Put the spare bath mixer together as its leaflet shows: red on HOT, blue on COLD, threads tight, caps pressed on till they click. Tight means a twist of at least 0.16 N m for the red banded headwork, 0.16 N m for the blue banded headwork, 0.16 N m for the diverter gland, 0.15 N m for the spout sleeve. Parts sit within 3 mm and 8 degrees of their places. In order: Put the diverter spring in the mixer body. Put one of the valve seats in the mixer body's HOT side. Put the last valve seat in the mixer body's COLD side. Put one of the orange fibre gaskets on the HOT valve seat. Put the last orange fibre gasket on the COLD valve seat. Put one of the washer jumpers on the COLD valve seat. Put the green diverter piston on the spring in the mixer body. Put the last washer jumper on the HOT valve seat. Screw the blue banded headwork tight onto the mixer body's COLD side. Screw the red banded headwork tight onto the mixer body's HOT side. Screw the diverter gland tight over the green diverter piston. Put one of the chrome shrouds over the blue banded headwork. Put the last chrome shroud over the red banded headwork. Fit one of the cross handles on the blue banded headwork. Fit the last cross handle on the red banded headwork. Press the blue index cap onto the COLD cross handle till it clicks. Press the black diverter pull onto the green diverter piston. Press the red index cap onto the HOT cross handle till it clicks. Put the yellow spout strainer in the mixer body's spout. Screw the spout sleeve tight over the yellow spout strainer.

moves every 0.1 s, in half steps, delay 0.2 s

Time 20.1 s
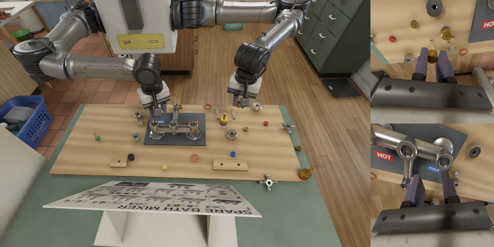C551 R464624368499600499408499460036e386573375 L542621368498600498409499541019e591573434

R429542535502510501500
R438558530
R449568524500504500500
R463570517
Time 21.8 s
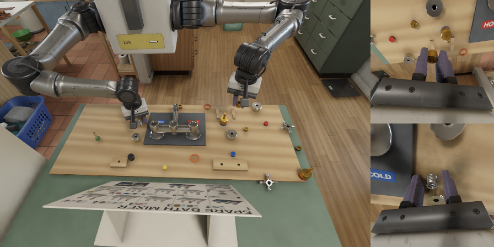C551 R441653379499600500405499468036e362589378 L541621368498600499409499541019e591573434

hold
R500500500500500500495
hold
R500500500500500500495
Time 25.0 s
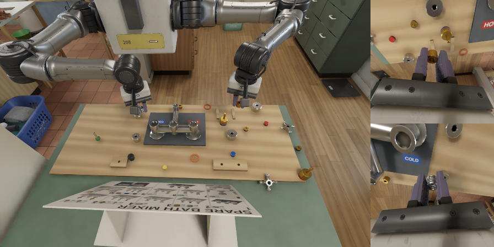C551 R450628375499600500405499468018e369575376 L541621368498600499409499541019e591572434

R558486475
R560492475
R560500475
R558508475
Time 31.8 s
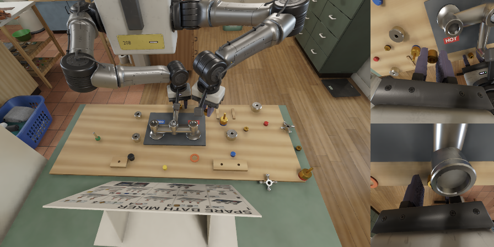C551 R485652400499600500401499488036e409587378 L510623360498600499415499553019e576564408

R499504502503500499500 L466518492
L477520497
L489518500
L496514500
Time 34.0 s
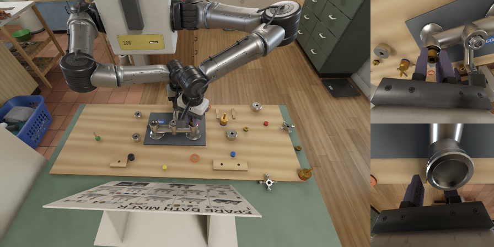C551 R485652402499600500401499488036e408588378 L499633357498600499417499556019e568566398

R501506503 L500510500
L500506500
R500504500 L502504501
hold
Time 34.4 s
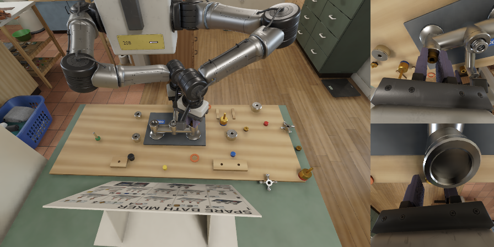C551 R484653403499600500401499488036e409588378 L499635357498600499417499556019e568567398

L500502500
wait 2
R500500500500500500495 L500502500500502500531
hold
L500502500500500500500
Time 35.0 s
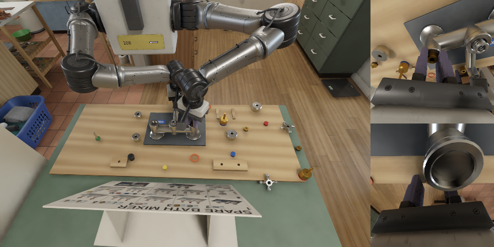C551 R484653403499600500401499488036e409588378 L499635357498600499417499556019e568568398

hold
R500500500500500500495
hold
R500500500500500500495
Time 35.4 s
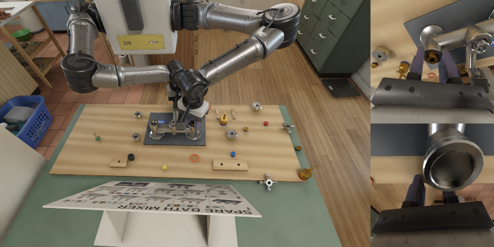C551 R484653403499600500401499488031e409588378 L499635357498600499417499556034e568568398

hold
R500500500500500500495
hold
R500500500500500500495
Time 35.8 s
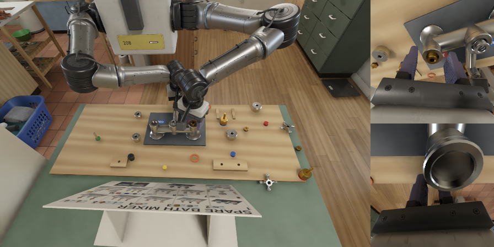C551 R484653403499600500401499488021e409588378 L499635357498600499417499556050e568568398

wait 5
L500496500
L500490500
L500482500
L499474502
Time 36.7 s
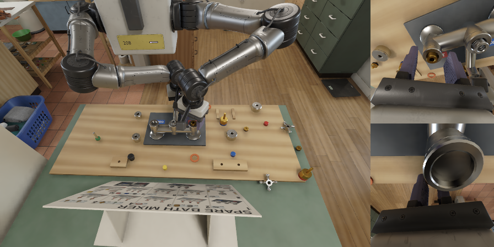C551 R484653403499600500401499488018e409588378 L499635357498600499417499556050e568568398

L499472502
L500476500e500482504
L502484501
hold
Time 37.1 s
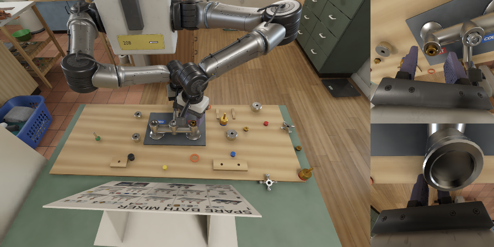C551 R484653403499600500401499488018e409588378 L499629358498600499417499556050e568566399

hold
hold
R500492500 L499500491
R500484500 L500498480
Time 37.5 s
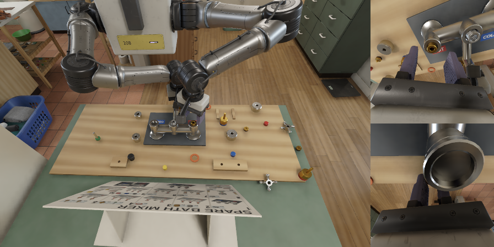C551 R484653403499600500401499488018e409588378 L499628358498600499417499556050e568564399

R500472500 L500496470
R499464502 L499494461500504500500
R499454502 L499496456500514500500
R498446499 L500498454500522500500
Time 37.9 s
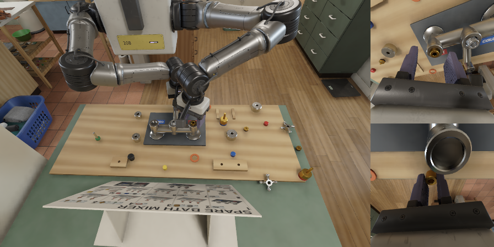C551 R484649403499600500401499488018e408586377 L499627353498600499417499556050e567564398

R495440491 L500502459500528500500
R488440482 L500506463498530499500
R481448468 L500510468498530499500
R474458459 L501512472499532502500e488502488
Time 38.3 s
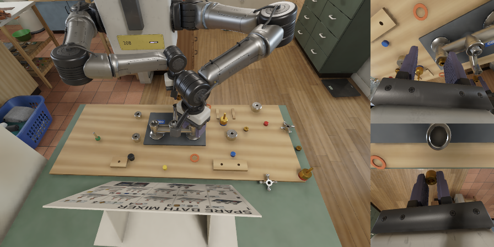C551 R484637402499600500401499488018e407580377 L499627344498600500429499570050e563565394

R471466451 L501520472499532502500
R470472446 L503528473498530499500
R469478444 L500542474500528500500
R467482445 L497552475500524500500
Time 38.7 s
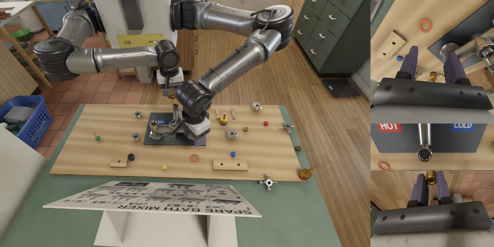C551 R478628393499600501401499488018e399574376 L499631337498600500447499585050e560566391

R466488442 L499556482
R464492441 L500554489498504499500
R465498444 L500548494
R469502446 L502540496500500500500
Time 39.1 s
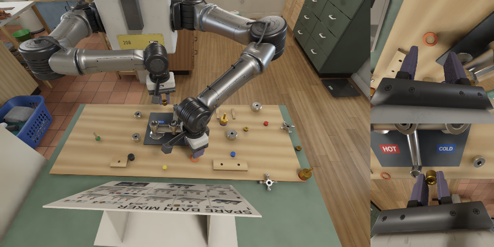C551 R471624380499600501401499488018e390572375 L498642333498600500459499591050e557572388

R471510449 L500528500
R474516454 L502518501e498502499
R481520468e485506500 L502508501
R487522479
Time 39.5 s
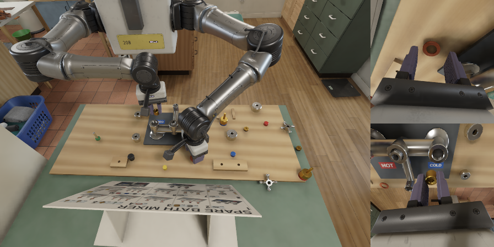C551 R464626369499600501401499488018e383573375 L498650332498600500459499591050e556577387

R493520486
R497516492
R501506498
hold
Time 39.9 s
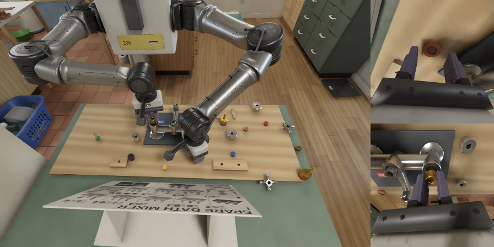C551 R461630365499600501401499488018e381575375 L498650332498600500459499591050e555576387

hold
hold
R499504502 L498506499
R499506502 L499512497
R499508502 L501516498
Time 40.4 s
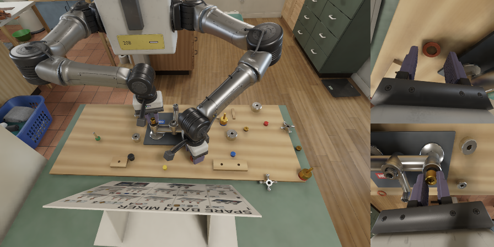C551 R461630365499600500401499488018e381576375 L498651332498600500459499591050e555576387

R498508499 L501516498
R498508499 L500514500
R498508499 L500512500
R500508500 L500510500
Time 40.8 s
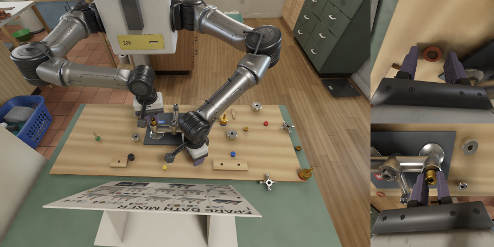C551 R461632365499600501401499488018e381577374 L498654332498600500459499591050e555578386

R499508502 L500506500
R499506502 L500502500
R502504501
hold
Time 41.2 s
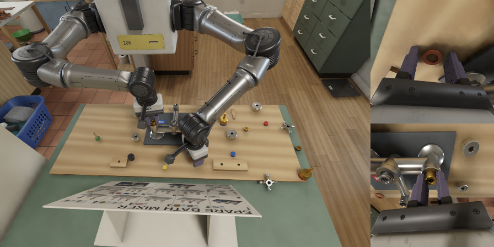C551 R461634365499600500401499488018e381578374 L498656332498600500459499591050e554579386

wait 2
R500500500500500500522 L500500500500500500495
hold
L500502500
hold
L500500500500500500495
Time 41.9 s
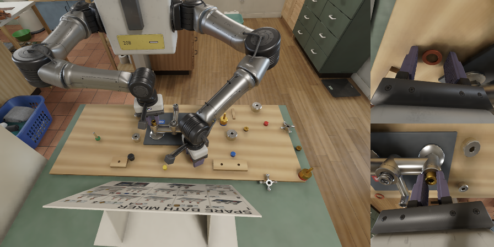C551 R461634365499600500401499488018e381578374 L498656332498600500459499591050e554579386

L500500500500500500495
L500500500500500500495
L500500500500500500495
L500500500500500500495
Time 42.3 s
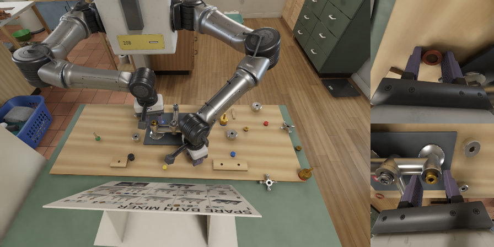C551 R461634365499600500401499488040e381578374 L498656332498600500459499591040e554579386

L500500500500500500495
hold
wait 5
R500496500
R500488500
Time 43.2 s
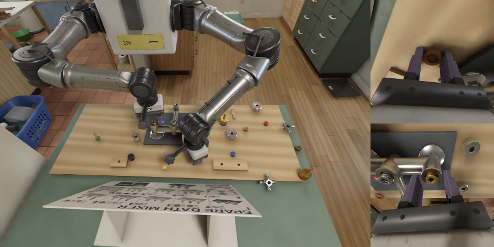C551 R461634365499600500401499488040e381578374 L498656332498600500459499591034e554579386

R498478499
R494466500
R479460504
R455460509
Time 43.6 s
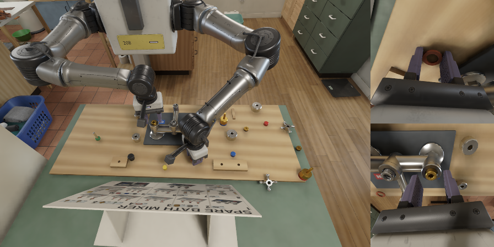C551 R461631365499600501401499488040e381577374 L498656332498600500459499591034e554579386

R434468513
R419476518
R414486520
R414492520
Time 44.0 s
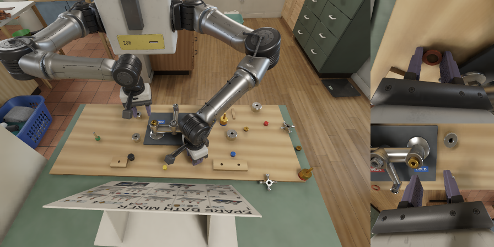C551 R450623367499600500401499488040e372572376 L498656332498600500459499591034e555579386

R412496519
R409498521e414492534
R409500521
R410500519
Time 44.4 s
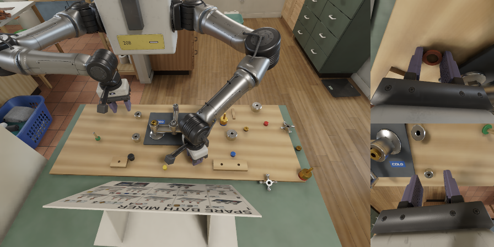C551 R431622372499600500401499488040e352571381 L498656332498600500459499591034e555579386

R414504518
R421506519
R432506517
R445504512
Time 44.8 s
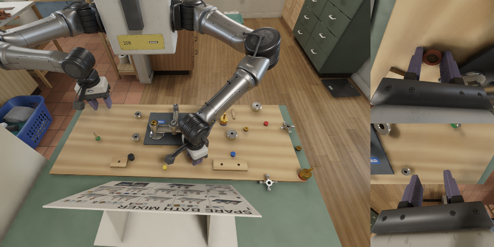C551 R412622376499600500401500488040e334571390 L498656332498600500459499591034e555579386

R460504507
R474506504
R486506503
hold
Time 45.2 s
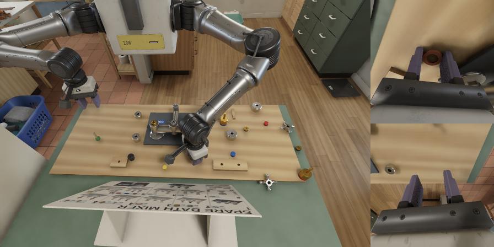C551 R401623378499600500401499488040e323573398 L498656332498600500459499591034e554579386

hold
hold
L500496500
L499490502
L500480500
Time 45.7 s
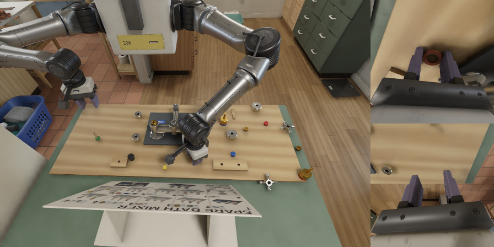C551 R400623378499600500401499488040e321573399 L498656332498600500459499591034e554579386

L502474501
L500466500
L500460500
L498450504
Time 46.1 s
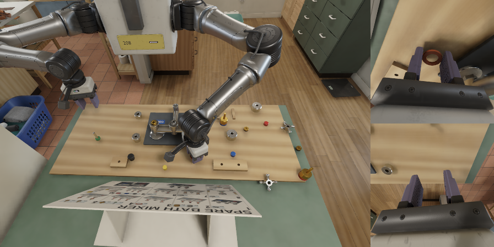C551 R400623378499600500401499488040e321573399 L498651332498600500459499591034e555578386

L499444508e511468511
L500442515e511466511
L502446522500496500500e515470515
L499452528500494500500
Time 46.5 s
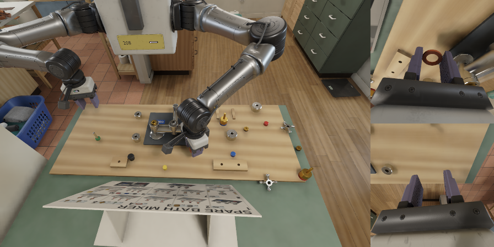C551 R400623378499600500401499488040e321573399 L498640333498600499459500591034e557573388

L500458532502490501500
L500462541502488501500
L501470550500486500500
L498478556500484500500
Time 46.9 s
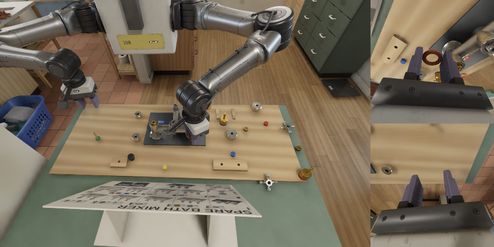C551 R400623378499600501401499488040e321573399 L498630340497600499454499589034e561567392

L498488558502482501500e519488521
L496502550503486499500
L498514540501492498500
L499522528500496500500
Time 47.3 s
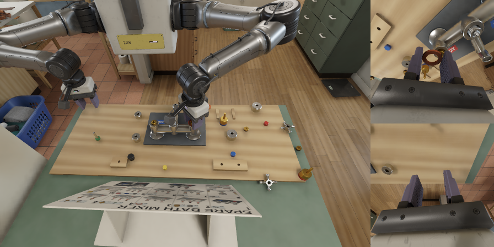C551 R400623378499600500401499488040e321573399 L498626352498600499444499583034e566564397

L499526517
L501522507
L501516503
hold
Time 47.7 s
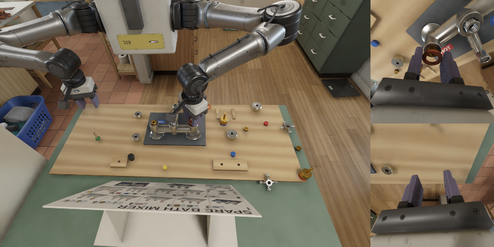C551 R400623378499600500401499488040e321573399 L498631357498600499441499581034e568566398

hold
hold
L502502501
L502506501
L500508500
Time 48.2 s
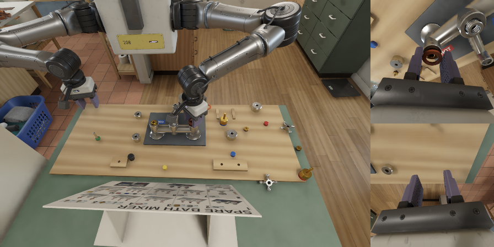C551 R400623378499600500401499488040e321573399 L498632357498600499441499581034e568567398

L500508500
L500508500
L500506500
L500506500
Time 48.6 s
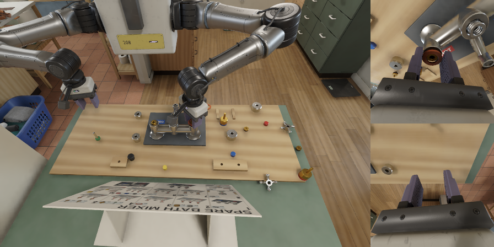C551 R400623378499600500401499488040e321573399 L498634357498600499441499581034e568567398

L500506500
L500506500
L500504500
hold
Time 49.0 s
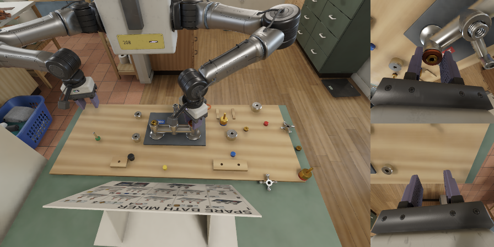C551 R400623378499600500401499488040e321573399 L498635357498600499441499581034e568568398

hold
L500502500500500500516
hold
hold
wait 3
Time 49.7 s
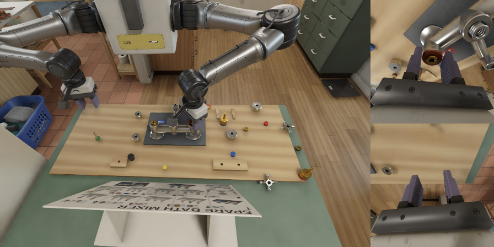C551 R400623378499600500401499488040e321573399 L498636357498600499441499581041e568568398

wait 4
L500496500
L500488500
L501478503
L503468508
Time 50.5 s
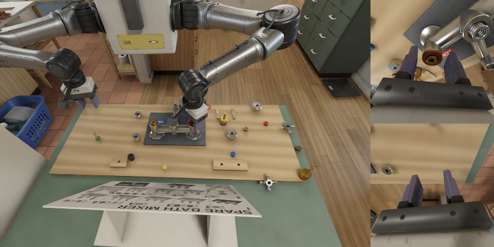C551 R400623378499600500401499488040e321573399 L498635357498600499441499581050e568568398

L507464520500498500500e512480518
L513466540500494500500e523480529
L520472556500486500500
L524482562500476500500
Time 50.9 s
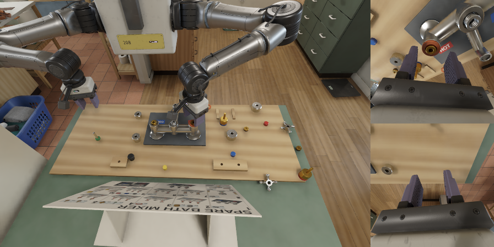C551 R400623378499600500401499488040e321573399 L499629359498600499441499581050e570566400

L525492560502468501500
L524496558502466501500
L523504553500466500500
L521512552501466498500
